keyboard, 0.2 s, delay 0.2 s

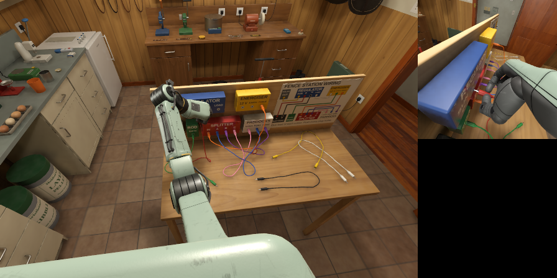R -42 588 663, -2 91 40, 100 0 5, 0, tips 24 42 129, 25 67 131, 8 54 77, -13 51 69. Base. Head 83 48. Camera 847, 0 74 67, 100 0 0

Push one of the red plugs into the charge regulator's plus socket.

> r2 k1
